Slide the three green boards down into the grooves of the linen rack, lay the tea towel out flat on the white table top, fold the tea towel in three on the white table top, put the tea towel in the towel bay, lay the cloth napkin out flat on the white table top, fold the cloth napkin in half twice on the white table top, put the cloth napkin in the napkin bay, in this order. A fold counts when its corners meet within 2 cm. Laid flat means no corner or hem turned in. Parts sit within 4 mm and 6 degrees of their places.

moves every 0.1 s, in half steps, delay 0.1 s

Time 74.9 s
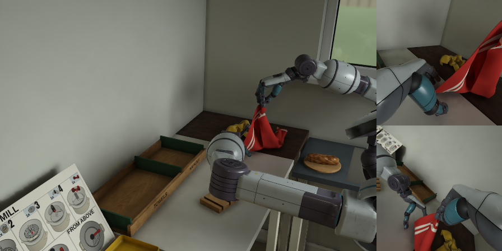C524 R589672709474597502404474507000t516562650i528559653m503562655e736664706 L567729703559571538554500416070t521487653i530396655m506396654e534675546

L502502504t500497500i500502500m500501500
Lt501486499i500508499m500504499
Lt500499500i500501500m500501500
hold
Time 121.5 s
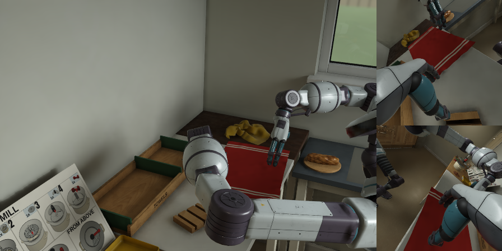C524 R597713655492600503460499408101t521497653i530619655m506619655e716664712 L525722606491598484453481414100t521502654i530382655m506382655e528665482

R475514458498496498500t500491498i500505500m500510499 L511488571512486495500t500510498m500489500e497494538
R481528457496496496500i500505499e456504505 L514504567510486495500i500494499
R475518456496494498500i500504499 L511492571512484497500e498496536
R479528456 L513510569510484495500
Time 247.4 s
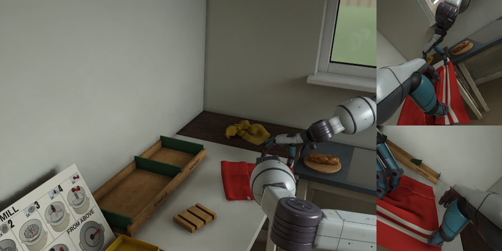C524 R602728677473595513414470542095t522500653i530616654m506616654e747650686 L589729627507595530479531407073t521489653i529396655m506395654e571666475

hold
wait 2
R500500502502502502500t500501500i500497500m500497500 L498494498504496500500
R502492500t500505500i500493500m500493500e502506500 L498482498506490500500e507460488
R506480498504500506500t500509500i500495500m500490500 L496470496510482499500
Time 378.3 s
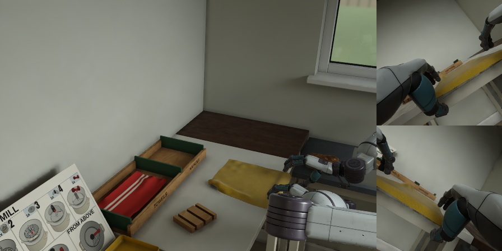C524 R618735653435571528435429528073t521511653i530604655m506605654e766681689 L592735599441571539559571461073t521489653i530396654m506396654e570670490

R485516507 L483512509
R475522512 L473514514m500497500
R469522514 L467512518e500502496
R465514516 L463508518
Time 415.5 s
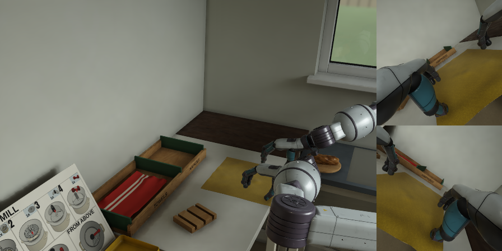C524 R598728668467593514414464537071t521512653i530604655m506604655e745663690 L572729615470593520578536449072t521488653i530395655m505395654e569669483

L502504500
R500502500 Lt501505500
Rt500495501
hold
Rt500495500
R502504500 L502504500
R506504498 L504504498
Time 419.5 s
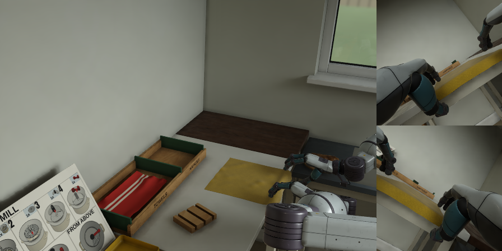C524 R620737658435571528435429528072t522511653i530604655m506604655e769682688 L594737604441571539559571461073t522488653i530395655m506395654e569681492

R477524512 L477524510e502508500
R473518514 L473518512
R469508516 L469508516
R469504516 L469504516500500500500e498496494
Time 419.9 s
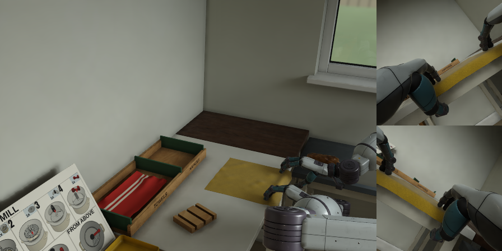C524 R616741660435571528435429528072t522512653i530604655m506604655e764681689 L590741606441571539559571461073t522488653i530395655m506395654e569682492

R473500512 L473498514
R481498509 L481498511
R490490505 L490492505
R496484502 L496486500
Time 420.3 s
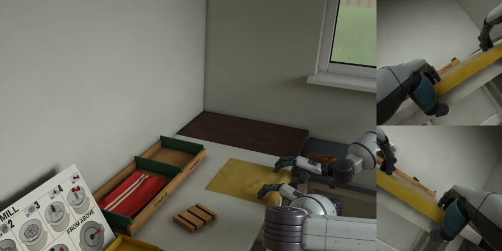C524 R610741663435571528435430528072t522512653i530604655m506604655e759681690 L584742609441571538559571461073t522488653i530395655m506395654e569682491

R500476500 L500476498e500482496
R500472500 L500472500
R500470500 L502468500
R500468498 L502470500e500480496
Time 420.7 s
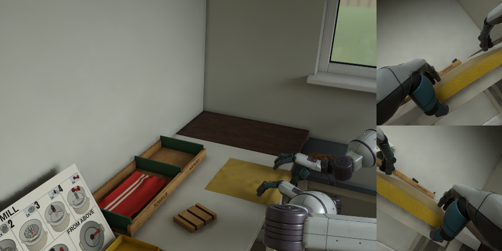C524 R610737663435571528435430528072t522511653i530604655m506604655e760680690 L584737609441571539559571461073t522488653i530395655m506395654e569679490

R502468498 L502468498
R506470498 L504468498
R506470498 L506470496e502482496
R504474496 L506474496
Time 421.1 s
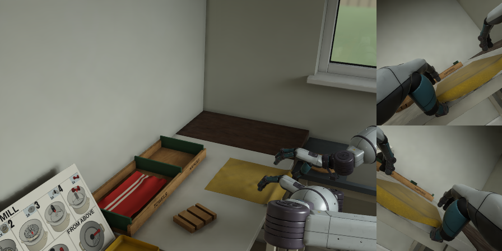C524 R610731663435571528435429528072t522511653i530604655m506604655e762678689 L584731609441571539559571461073t522488653i530395655m506395654e569675489

R502478498 L502478498
R504486498 L500486498
hold
hold
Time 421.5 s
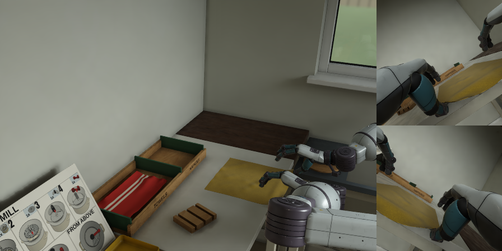C524 R611726662435571528435430528072t522511653i530604655m506604655e764677689 L585726608441571539559571461073t522488653i530395655m506395654e569672488

hold
R502504500t500501500i500499500m500498500 L502502500t500499500i500501500m500502500
R504506498t500504500i500496500m500495500 L504506498t500496500i500505500m500505500
R506506498m500495500 L506508496
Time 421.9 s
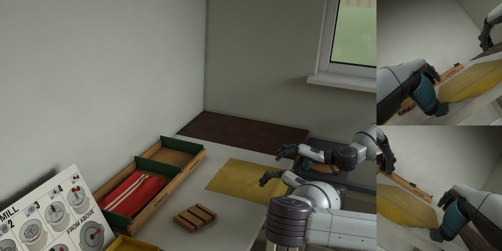C524 R611727662435571528435430528069t522513653i530603655m506602655e765677689 L586727608441571539559571461070t522487653i530397655m506398655e569673488

R504506498t500504500i500496500m500495500 L504506496t499496500i500505500m500505500
R504506498t500504500i500495500m500495500 L504504496t499496500i500505500m500505500e500498502
R504506498t500504500i500495500m500495500 L504504498t500496500i500505500m500505500
R504504498t499504500i500495500m500495500 L504506498t500496500i500505500m500505500
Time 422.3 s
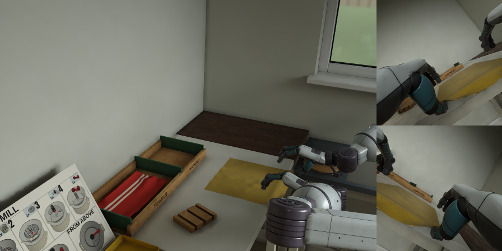C524 R612728662435571528435429528060t522517653i530598655m506596655e765678688 L586728608441571539559571461059t521483653i530403655m506403655e569673488

R504504498t499504500i500494500m500495500 L504504498t500496500i500505500m500505500
R504504498t500504500i500494500m500495500 L504504496t500496500i500506500m500505500
R504506498t500504500i500493500m500495500 L504504496t500496500i500506500m500505500
R504504498t500505500i500493500m500495500 L504506498t500496500i500506500m500505500
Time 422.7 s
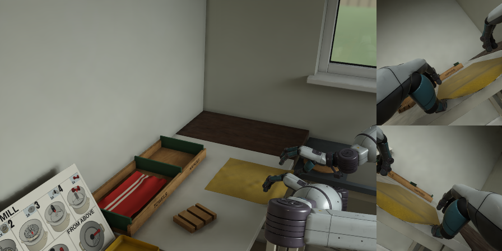C524 R613728662435571528435429528048t521522653i530590655m506590655e766678688 L587729607441571539559571461048t521478653i530410655m506410655e569674488

R504504498t500505500i500493500m500495500 L502506498t500495500i500506500m500505500
R504504498t500505500i500493500m500495500 L504504498t500495500i500506500m500505500
R504506496t500505500i500493500m500495500 L504504496t500495500i500506500m500505500
R504504496t500505500i500493500m500495500 L504504496t500495500i500506500m500505500
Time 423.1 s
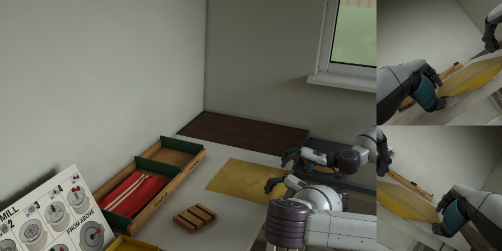C524 R614729661435571528435430528034t522527654i530581655m506583655e767679688 L588730607441571539559571461035t522473653i530418655m506416655e569675488

R504504498t500505500i500493500m500494500 L502506496t500495500i500506500m500505500
R504504500t500506500i500493500m500494500 L504506498t500494500i500506500m500505500e502498504
R504504498t500506500i500493500m500494500e506506498 L504506498t500494500i500506500m500505500
R504504498t500506500i500493500m500494500 L504504498t500494500i500506500m500505500
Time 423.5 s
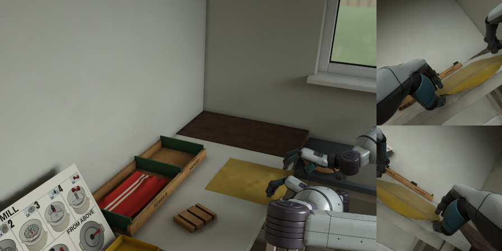C524 R615730661435571528435429528018t522535654i530571655m506575655e767679688 L589731606441571539559571461020t522465654i530426655m506423655e569675489

R506508498t500506500i500492500m500494500 L504506496t500494500i500506500m500505500
R504504498t500506500i500492499m500494500 L502502498t500494500i500507500m500505500
Rt500506500i500493499m500494500 L502502498t499494500i500507500m500505500
Rt500506500m500494500 Lt499494500i500507499m500505500
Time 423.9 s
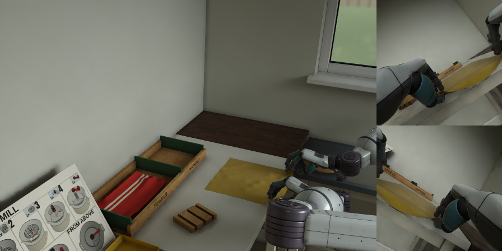C524 R616731660435571528435429528002t522542654i530562655m506568655e768680688 L589732606441571539559571461006t522458654i530434656m506430655e569676489

Rt499506500m500494500 L502502500t500494500i500506499m500506500
Rt500507499m500494499 Lt500494500m500506500
Rm500496499 Lt500493499m500506499
Rt501510497i499495498m500497498 Lt500493498i500504499m500503499
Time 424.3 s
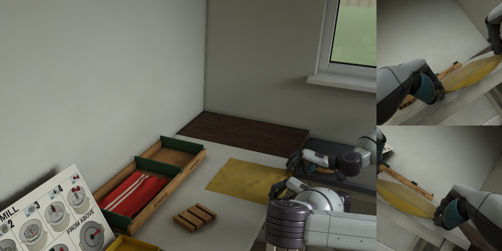C524 R616731660435571528435429528000t521544654i530563655m506563655e768680688 L590732606441571539559571461000t521456655i530437655m506435656e569676489

Rt501515496i499491497m501496498 Lt501487496i500508497m501504498
Rt502519494i499488496m501494497 Lt501482494i499512496m501506497
Lt501481494
hold
Rt502520494 Li499511496
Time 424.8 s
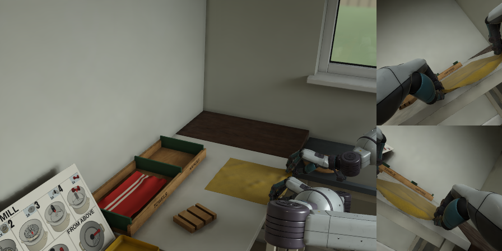C524 R616731660435571528435429528000t521544654i530562655m506562655e768680688 L590732606441571539559571461000t522455654i530438655m506436655e569676489

R502498500498500500500 L500498500
R504494498498500496500m500494497 L504492498498500496500
R508486499497500492500 L506486496495500492500
R512480497495500488500i499488495 L508480495493500489500
R514474497493500485500 L511474493491500487500e501472490
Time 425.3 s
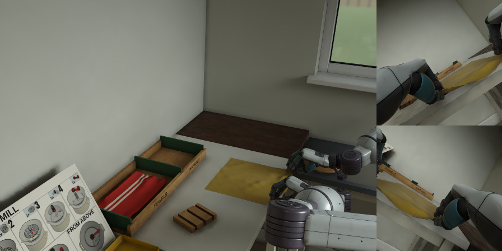C524 R617730660437573527433432529000t521544655i530563655m505562655e769680688 L590731605443573537561568460000t521455654i529438655m506435655e569675488

R512470497491500483500 L513472493489500485500
R510470497491500481500 L510470495489500483500
R508468497493500482500 L508466495489500483500e503468484
R508470495493500482500 L508468495489500483500
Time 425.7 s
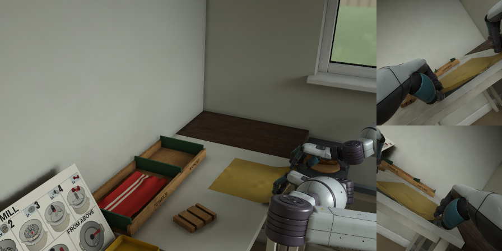C524 R620724660447582523425443532000t521545654i531562655m505562655e773678686 L593725604451582532568558455000t521455654i529438655m506436655e569668485

R508468495491500481500 L510466497489500483500
R506466496491500481500 L508468497489500483500
R506464496491500481500 L506464496489500483500e505466486
R504464496493500482500 L504464496489500483500
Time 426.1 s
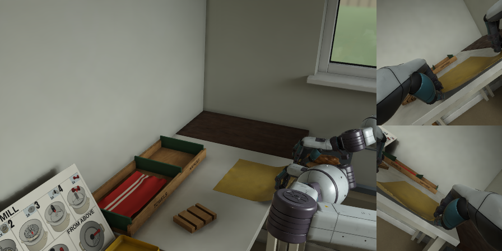C524 R622718658458589518418454535000t521545654i531562655m505562655e772674686 L595719603461589525574546451000t521455654i529438655m506436655e570663483

R502464498493500482500 L502464498489500483500
R496466502491500481500 L498468500489500483500
R488464505491500481500 L488462505489500483500
R477462510493500482500 L477462512489500483500e507472490
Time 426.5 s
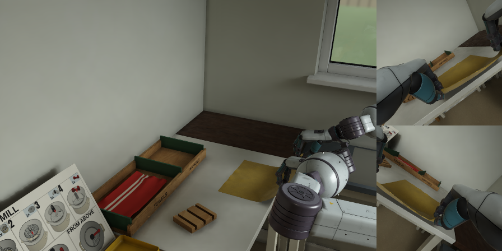C524 R623712658468594514414465537000t521545654i531562655m505562655e770669687 L596713602471594519578535448000t521454654i529438655m506436655e571659481

R467460514493500482500 L467462518489500483500
R461466519491500483500 L461466519489500483500
R456474521491500483500t502519494 L457474519489500483500
R456486521493500482500 L456484521491500485500e502494504
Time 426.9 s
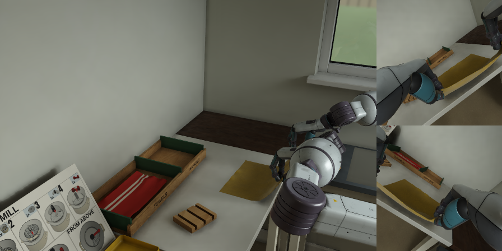C524 R616704661482598507410480538000t521545654i531562655m505562655e758658687 L590705605483598511582520446000t521454654i529438655m506436655e572654480

R454492521493500482500 L456490523491500485500
R454494523493502483500 L454494523489500485500
R454498525493502483500 L452498523489500483500
R452498523493500483500i498489496 L452498523491500483500e501500516
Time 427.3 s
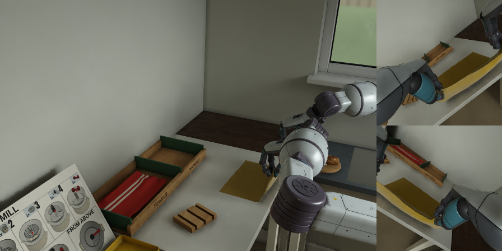C524 R609703664493600503408492539000t521545654i531562655m505562655e748651687 L582703608493600504583508445000t521454654i529437655m506436655e572654481

R454500521493500482500 L452498521491500483500
R457502519493500483500e432480493 L457502519491500485500
R459510519493500483500 L461512519489500485500
R461520519491500483500 L461520519489500485500
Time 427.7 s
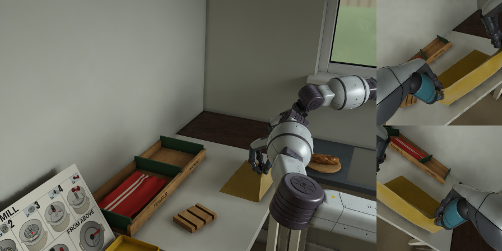C524 R600703668506600498408506539000t520545654i530562655m505562655e734644685 L573703612505600497583494445000t521454654i529437655m506436655e572654486

R461526519493500483500m501494497 L460526521489500485500
R461532519493500483500 L461532519491500485500
R461534519493500483500 L463536520491500485500
R461536519493500483500 L463536520491500485500
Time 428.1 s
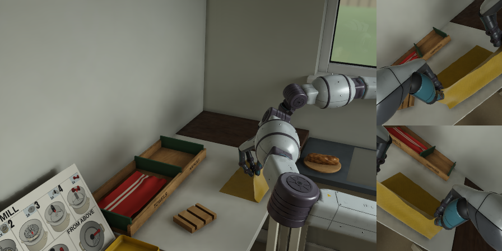C524 R591709672519598491410521538000t520545654i530562655m506562655e717643683 L565709616517598488582479446000t521454654i529437655m506436655e572660494

R461534519493500483500 L462536522489500485500e503520540
R461536519493500483500 L458538521489500485500
R459536519493500483500 L458538521491500485500
R461536519495500486500 L463536518491500487500
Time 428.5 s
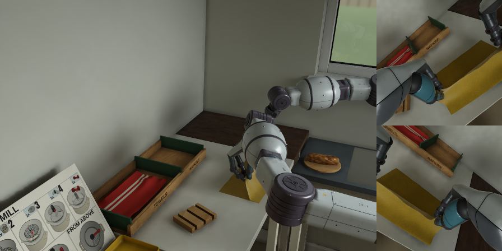C524 R585715675530595487413532537000t520545654i530562655m506562655e706644681 L559715620527595482579468448000t521454654i529437655m506436655e572663501

R467534516495500488500 L467532514493500489500
R475526512497500490500 L475526512495500492500
R483518509499500492500 L483520509496500494500e505506522
R490512505 L492510505
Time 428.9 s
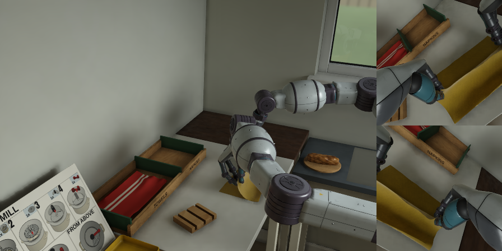C524 R578721678539591483417542535000t520545654i530562655m506562655e693648677 L552722623535591477576458450000t521454654i529437655m506436655e573668508

hold
L498498500
hold
hold
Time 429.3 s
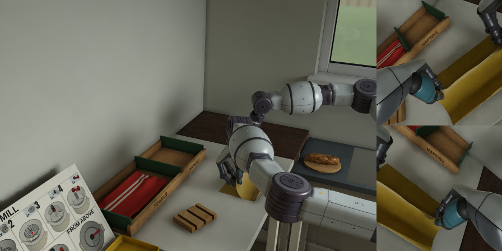C524 R577723679540590483417544535000t520545654i530562655m506562655e691649676 L551723623536590476575457450000t521454654i529437655m506436655e573668510

L500502500
hold
hold
hold
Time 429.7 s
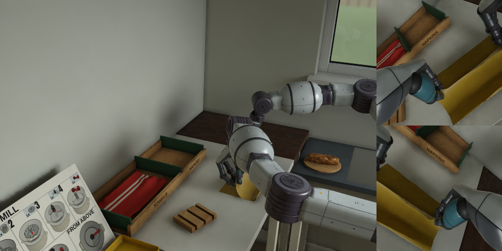C524 R577723679540590483417544535000t520545654i530562655m506562655e691649676 L551723623536590476575457450000t521454654i529437655m506436655e573668510

R498502504 L496502504
R493506508498502500500 L491506507498500498500
R487512511498504498500 L487512513
R485516513 L483514517498502498500
R481518515500504498500 L481516519
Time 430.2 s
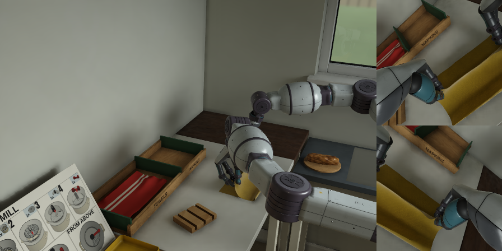C524 R576724680540590482418544536000t520545654i530562655m506562655e689650676 L549724625537590476575456450000t521454654i529437655m506436655e574669512

R481516517500504498500 L477516518
R483514515 L479516517500502500500
R485512513 L481514515
R489510509 L485510509
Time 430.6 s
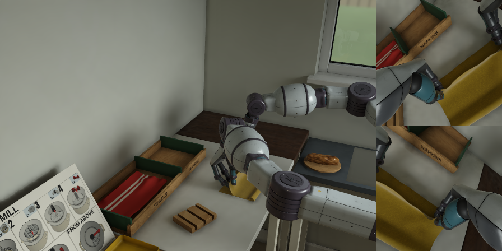C524 R572727683541589481419546538000t520545654i530562655m506562655e684652674 L545728628537589475574455450000t521454654i529437655m506436655e575671518

R492506505 L491504507
L496500504
hold
hold
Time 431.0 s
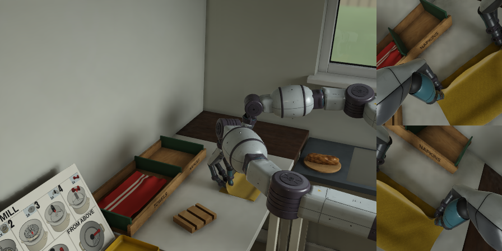C524 R570728684541589481420546538000t520545654i530562655m506562655e682653673 L543729630537589474573455449000t521454654i529437655m506436655e576672521

hold
hold
R496502504 L496504502t502482494
R494504506t502511496i499497499m500501499 L494506504t501489496i501504498m500500498
R492504503500500502500t501497498i500511501m500512500 L494504504500500502500t501503499i501490501m500488500
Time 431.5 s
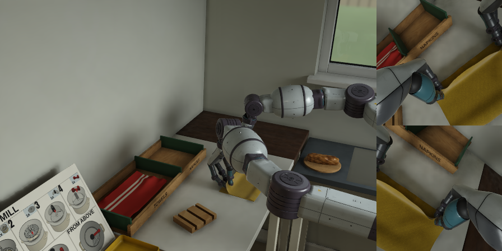C524 R570728685541589481419545538000t520545654i530562655m506562655e682653673 L543729630537589475573455449000t521454654i529437655m506436655e576672521

R492502503502500504500t501488499i500515500m500523502 L494500504502500504500t500513499i500482501m500481501
R494498504504500506500t501485500i500519500m500518500 L494496504504500506500t500515500i500481500m500483500
R494496504505500508500i500516500m500510499 L494496504506500506500t500511500i500484500m500491499
R492498505505500512500t500496500i500508500 L492498503509498511500i500494499
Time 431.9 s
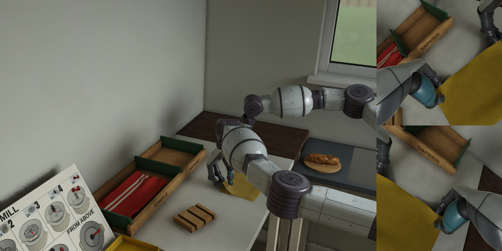C524 R568729686539590482418543538027t521534653i530579655m506583655e682653673 L541729631534591476575458449028t521466653i530419656m506417655e576672520

R487500507507500517500 L488500505511500515500e492492475
R483502509509500521500 L483502509513500519500
R479502511511500521500e525506514 L479502511513500519500
R477504512511500521500 L477506510513500517500
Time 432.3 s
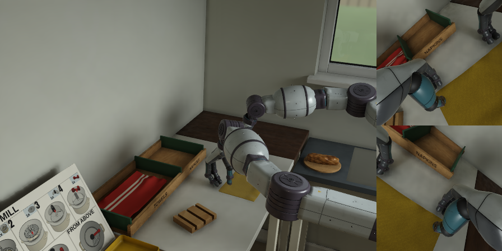C524 R565729687529595486414533540032t521532653i530584655m505584654e686653675 L538729632526595482578468446032t521468653i530416655m506415654e575671517

R475504514509500519500 L473502514513500517500
R475502514507500517500 L475500514511500515500
R477494514507502515500 L475490512511500513500
R479480513507500513500 L477480510509500511500
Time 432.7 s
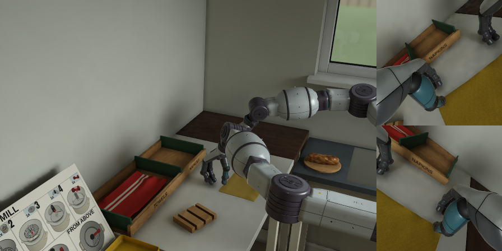C524 R560729690517598492411519542032t521532653i530584655m505584654e688654677 L533730635515598489581482444032t521468653i530416655m506415654e574671514

R483470509505500510500 L483470507507500511500
R490460505503500508500 L489460507505500508500
R496456504504500506500 L496456504
R498460502502500504500 L498462502502500502500
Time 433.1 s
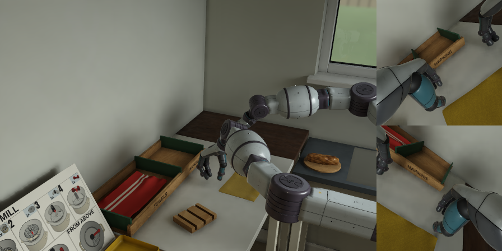C524 R556724692510599496410511542032t521532653i530584655m505584654e689653677 L529724637508600495582490444032t521468653i530416655m506415654e574670513

R500470500 L500472500
R500486500 L500486500
L500494500
hold
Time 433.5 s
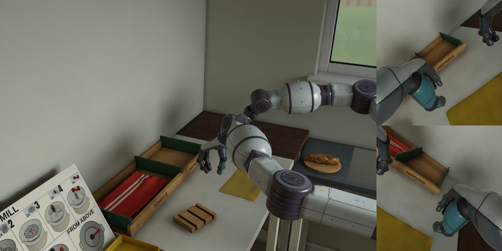C524 R556718692508600496410509543032t521532653i530584655m505584654e690650676 L529718637507600495582492444032t521468653i530416655m506415654e574667513

hold
hold
R505500492500494502500t500497500i500503500m500503500 L502500498500498502500t500503500i500497500m500497500e500490496
R509500483500488506500t500493500i500506500m500507500 L504500498502498504500t500507500i500493500m500494500
R516498471499480510500t500490500i500509500m500510500 L508500497503498508500t500510500i500491500m500491500
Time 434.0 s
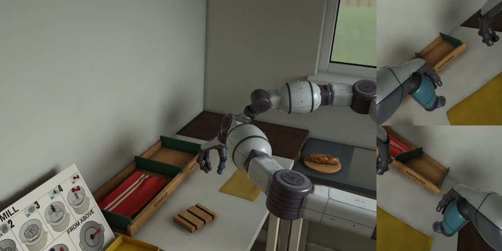C524 R556718692508600496409509541033t521531653i530585655m505585654e690650677 L529718637507600495582492444033t521469653i530415655m506415654e574667513

R521496463499474512500t500489500i500510500m500510500 L510500497507496511500t500511500i500490500m500490500
R525500458499470514500t500489500i500511499m500510500 L512500495507496513500t500511500i500489500m500489500
R527502458497468514500t500489500i500511499m500510500 L513502493507494513500t500511500i500489500m500489500
R529504460497466516500i500507500 L512502495507494513500
